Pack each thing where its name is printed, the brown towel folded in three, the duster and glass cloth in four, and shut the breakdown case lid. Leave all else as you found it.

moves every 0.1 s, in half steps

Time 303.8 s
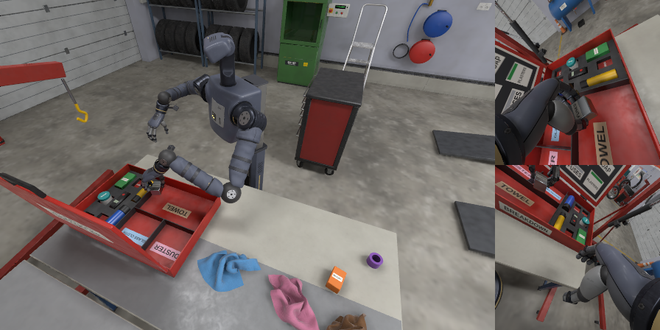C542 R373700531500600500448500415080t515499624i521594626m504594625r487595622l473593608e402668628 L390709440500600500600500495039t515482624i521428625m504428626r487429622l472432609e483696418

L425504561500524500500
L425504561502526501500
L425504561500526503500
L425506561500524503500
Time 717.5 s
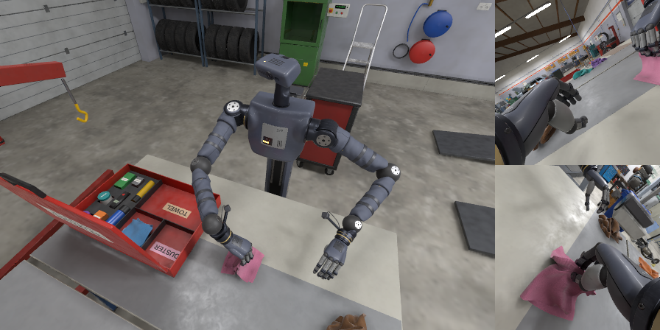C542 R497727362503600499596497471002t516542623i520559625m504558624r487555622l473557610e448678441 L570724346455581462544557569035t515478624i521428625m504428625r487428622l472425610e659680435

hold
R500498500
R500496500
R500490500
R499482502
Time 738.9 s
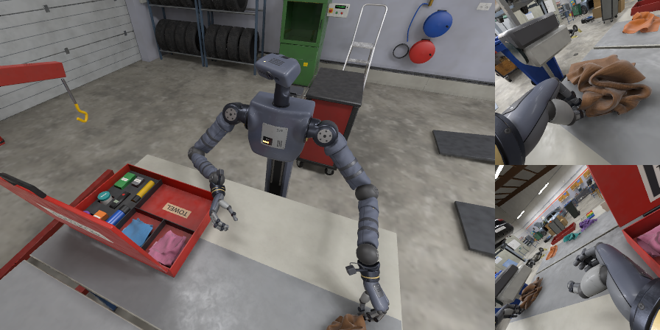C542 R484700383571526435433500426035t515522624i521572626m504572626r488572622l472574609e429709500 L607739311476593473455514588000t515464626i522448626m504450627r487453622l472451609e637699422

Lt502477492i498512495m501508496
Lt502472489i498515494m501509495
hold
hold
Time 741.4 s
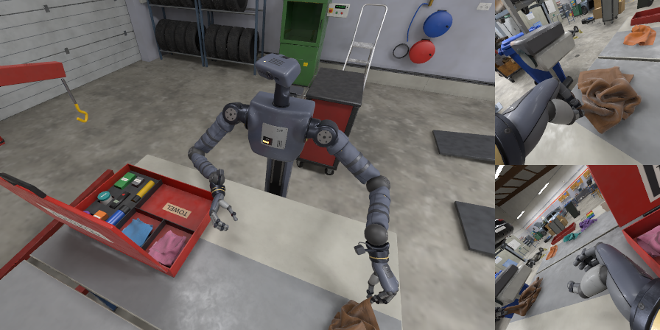C542 R484700383571526435433500426035t515522624i521572626m504572626r488572622l472574609e429709500 L610719319475593473455514588000t514462625i517450625m504452626r487453622l472451609e648690425

L500496500
hold
hold
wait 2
L497494500500502500500
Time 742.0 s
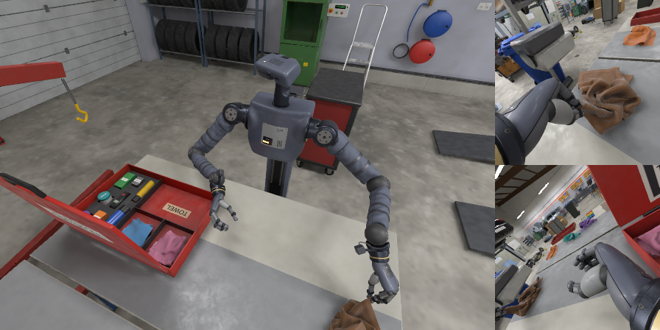C542 R484700383571526435433500426035t515522624i521572626m504572626r488572622l472574609e429709500 L610719319475593473455514588000t514462625i517450625m504452626r487453622l472451609e648690425

L496486502498504499500
L492474504498508499500
L488464506498512499500
L485454506496516499500
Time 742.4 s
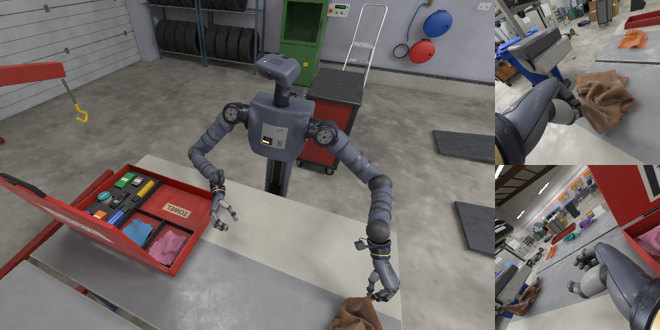C542 R484700383571526435433500426035t515522624i521572626m504572626r488572622l472574609e429709500 L609715319475593473459514590000t514462625i517450625m504452626r487453622l472451609e649687425

L483450505496518499500
L482448506496518499500e513468493
L482446506496518499500
L482448506497518497500
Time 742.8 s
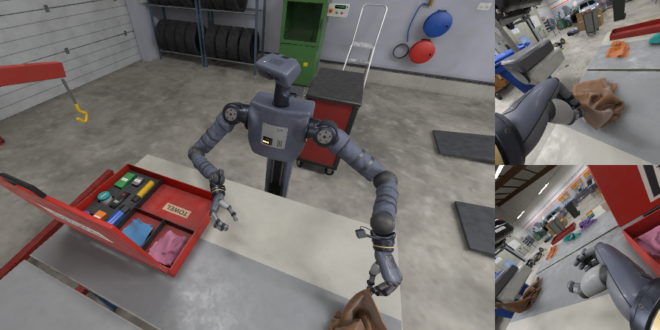C542 R484700383571526435433500426035t515522624i521572626m504572626r488572622l472574609e429709500 L604703321472592474472518594000t514462625i517450625m504452626r487453622l472451609e653681424

L482446506497518497500
L482446506496516499500
L482446506496518499500
L479446506496520499500
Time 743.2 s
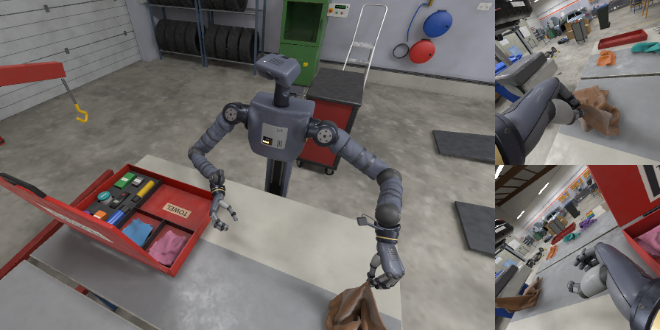C542 R484700383571526435433500426035t515522624i521572626m504572626r488572622l472574609e429709500 L600691322470592475486522597000t514462625i517450625m504452626r487453622l472451609e654677423

L478444508496520499500
L474444510496522499500
L473444511494524498500
L470444512494526498500
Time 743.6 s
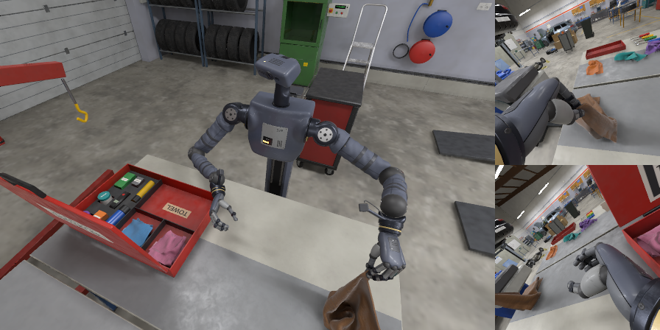C542 R484700383571526435433500426035t515522624i521572626m504572626r488572622l472574609e429709500 L595679324467592477502525597000t514462625i517449625m504452626r487453622l472451609e654673420

L469442513494526498500
L469442513493526499500
L469442513493526499500
L469442513494526498500
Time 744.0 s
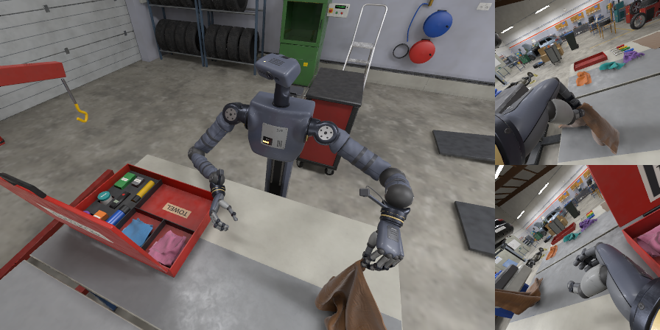C542 R484700383571526435433500426035t515522624i521572626m504572626r488572622l472574609e429709500 L588666327465591479521530593000t514461625i517449625m504452626r487453622l472451609e651671416

L467440512494526498500
L467442512494526498500
L467442512494526498500
L469442513494526498500
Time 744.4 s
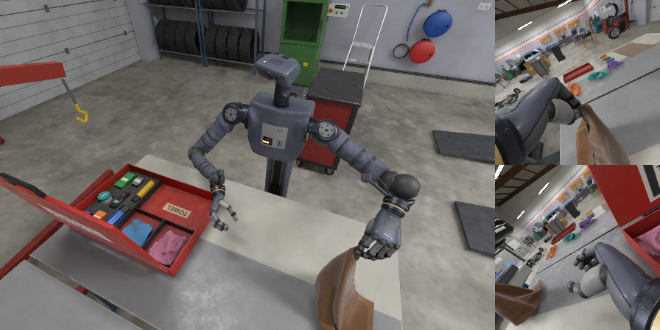C542 R484700383571526435433500426035t515522624i521572626m504572626r488572622l472574609e429709500 L581654330463591482540533586000t514461625i517449625m504452626r487453622l472451609e646669409

L469440513494528498500
L469442513494528498500
L469442513493526499500
L469444513494526498500
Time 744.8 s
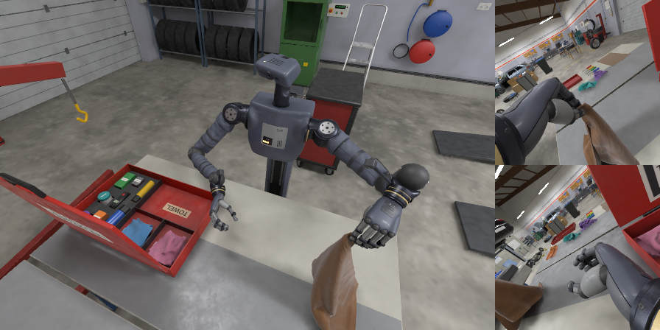C542 R484700383571526435433500426035t515522624i521572626m504572626r488572622l472574609e429709500 L575643333461591485555536576000t514461625i517449625m504452626r487453622l472451609e638665401

L470448515494526498500
L472452516494524498500
L472456516494524498500
L473458517494526498500
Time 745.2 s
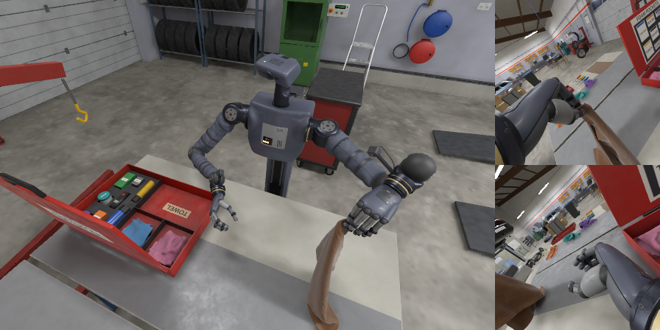C542 R484700383571526435433500426035t515522624i521572626m504572626r488572622l472574609e429709500 L567630336460591489570538560000t515461625i517450625m504452626r487453622l472451609e630659395

L473462517496526499500
L475462515496524499500
L475460515494524498500
L473460517494526498500
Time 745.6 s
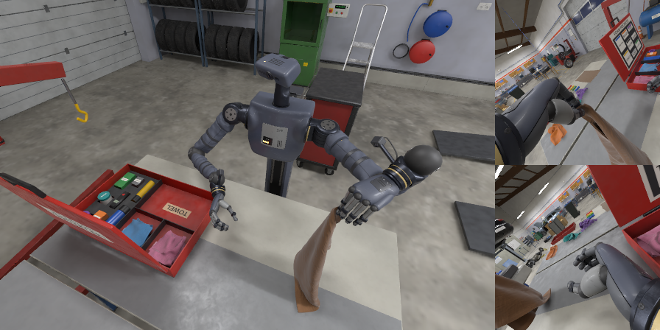C542 R484700383571526435433500426035t515522624i521572626m504572626r488572622l472574609e429709500 L562622340460591493581539544000t515461625i517450625m504452626r487453622l472451609e623653390

L473460517494526498500
L473460517494524498500
L475462515494524498500
L473462517494524498500
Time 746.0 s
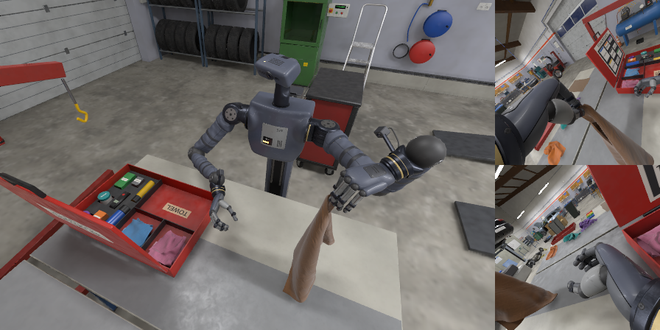C542 R484700383571526435433500426035t515522624i521572626m504572626r488572622l472574609e429709500 L556614344460592497588539526000t515461625i517450625m504453626r487453622l472451609e614645387

L473460517494524498500
L473460517494526498500
L473460517494526498500
L477464515494522498500
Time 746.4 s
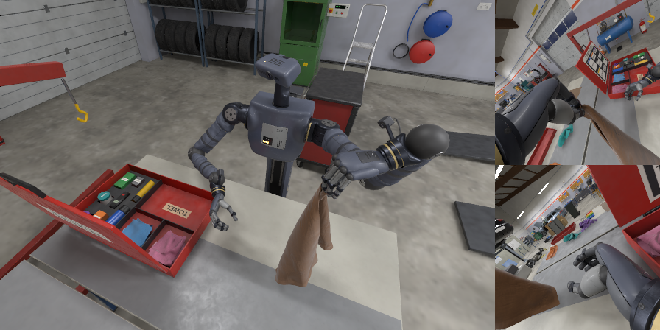C542 R484700383571526435433500426035t515522624i521572626m504572626r488572622l472574609e429709500 L550605347462592500592538507000t515461625i517450625m504453626r487453622l472451609e606635386

L480470512496518499500
L485480509496512499500
L492488507498508499500
L499494502
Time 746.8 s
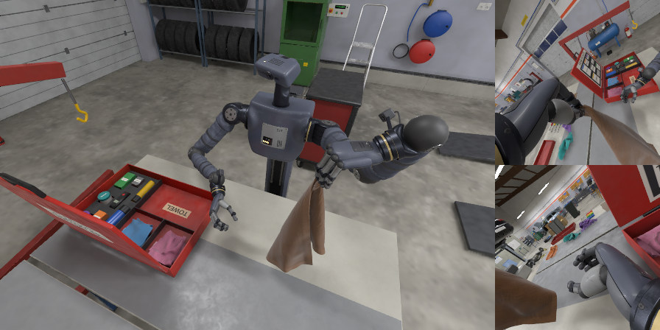C542 R484700383571526435433500426035t515522624i521572626m504572626r488572622l472574609e429709500 L547600349463593502593537496000t515461625i517450625m504453626r487453622l472451609e601629386

hold
hold
hold
hold
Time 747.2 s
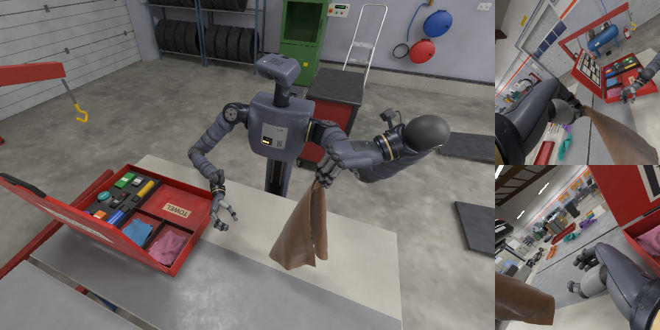C542 R484700383571526435433500426035t515522624i521572626m504572626r488572622l472574609e429709500 L547600349463593502593537496000t515461625i517450625m504453626r487453622l472451609e600628386

hold
hold
hold
hold
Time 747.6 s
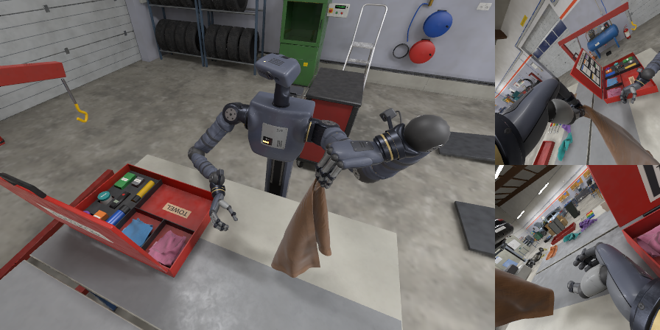C542 R484700383571526435433500426035t515522624i521572626m504572626r488572622l472574609e429709500 L547600349463593502593537496000t515461625i517450625m504453626r487453622l472451609e600628386

hold
hold
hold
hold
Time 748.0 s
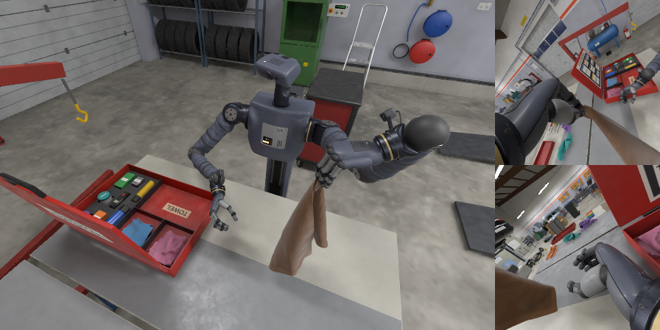C542 R484700383571526435433500426035t515522624i521572626m504572626r488572622l472574609e429709500 L547600349463593502593537496000t515461625i517450625m504453626r487453622l472451609e600629386

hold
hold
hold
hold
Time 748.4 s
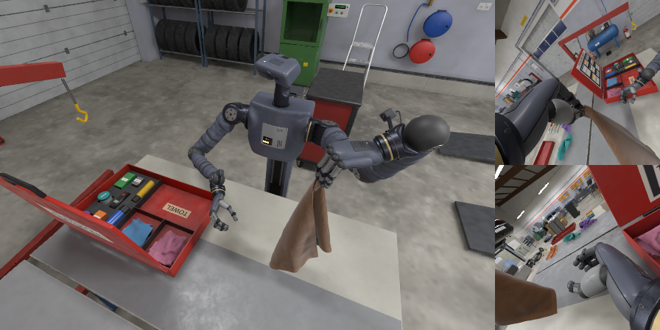C542 R484700383571526435433500426035t515522624i521572626m504572626r488572622l472574609e429709500 L547600349463593502593537496000t515461625i517450625m504453626r487453622l472451609e600629386

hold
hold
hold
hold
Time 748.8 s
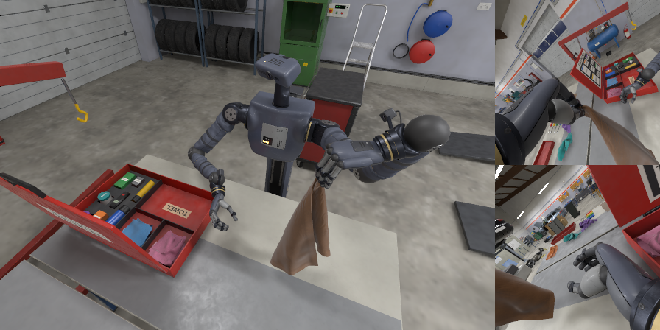C542 R484700383571526435433500426035t515522624i521572626m504572626r488572622l472574609e429709500 L547600349463593502593537496000t515461625i517450625m504453626r487453622l472451609e600629386

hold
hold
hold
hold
